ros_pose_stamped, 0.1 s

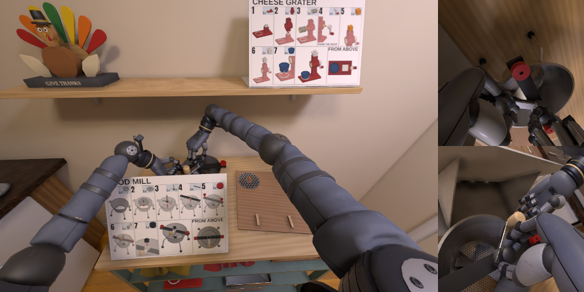R 635 -145 197, 0 0 -100, -35 94 0, 21, tips 15 29 124, 24 65 125, 7 65 125, -10 40 64, -21 39 57. L 619 -68 198, -5 -97 -22, -11 -22 97, 0, tips 21 -44 81, 17 -48 125, 6 -43 75, -10 -40 66, -22 -39 60. Base. Camera 132 -32 641, 75 -31 -58, -39 -92 0
right_pose: {position: {x: 0.6351, y: -0.1453, z: 0.1968}, orientation: {x: 0.179, y: -0.984, z: 0.001, w: 0.000}}
right_gripper: {position: 0.0206}
right_thumb: {thumb_x: 0.0150, thumb_y: 0.0291, thumb_z: 0.1240}
right_index: {index_x: 0.0238, index_y: 0.0648, index_z: 0.1251}
right_middle: {middle_x: 0.0065, middle_y: 0.0646, middle_z: 0.1254}
right_ring: {ring_x: -0.0098, ring_y: 0.0403, ring_z: 0.0635}
right_little: {little_x: -0.0210, little_y: 0.0395, little_z: 0.0569}
left_pose: {position: {x: 0.6191, y: -0.0677, z: 0.1983}, orientation: {x: 0.780, y: -0.060, z: 0.015, w: 0.623}}
left_gripper: {position: 0.0000}
left_thumb: {thumb_x: 0.0215, thumb_y: -0.0437, thumb_z: 0.0807}
left_index: {index_x: 0.0171, index_y: -0.0480, index_z: 0.1246}
left_middle: {middle_x: 0.0059, middle_y: -0.0434, middle_z: 0.0747}
left_ring: {ring_x: -0.0100, ring_y: -0.0404, ring_z: 0.0659}
left_little: {little_x: -0.0221, little_y: -0.0386, little_z: 0.0598}
base: {forward: 0.0000, left: 0.0000, turn_left: 0.000}

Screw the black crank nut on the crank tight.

right_pose: {position: {x: 0.6346, y: -0.1466, z: 0.1975}, orientation: {x: -0.007, y: -1.000, z: 0.001, w: 0.001}}
right_gripper: {position: 0.0057}
right_thumb: {thumb_x: 0.0160, thumb_y: 0.0411, thumb_z: 0.1215}
right_index: {index_x: 0.0228, index_y: 0.0593, index_z: 0.1241}
right_middle: {middle_x: 0.0060, middle_y: 0.0580, middle_z: 0.1234}
right_ring: {ring_x: -0.0099, ring_y: 0.0403, ring_z: 0.0615}
right_little: {little_x: -0.0205, little_y: 0.0399, little_z: 0.0550}
left_pose: {position: {x: 0.6184, y: -0.0689, z: 0.1986}, orientation: {x: 0.780, y: -0.061, z: 0.015, w: 0.622}}
left_thumb: {thumb_x: 0.0214, thumb_y: -0.0438, thumb_z: 0.0807}
left_index: {index_x: 0.0165, index_y: -0.0480, index_z: 0.1246}
left_middle: {middle_x: 0.0060, middle_y: -0.0438, middle_z: 0.0755}
left_ring: {ring_x: -0.0098, ring_y: -0.0404, ring_z: 0.0666}
left_little: {little_x: -0.0220, little_y: -0.0386, little_z: 0.0597}
base: {forward: -0.0001, left: 0.0000, turn_left: 0.000}
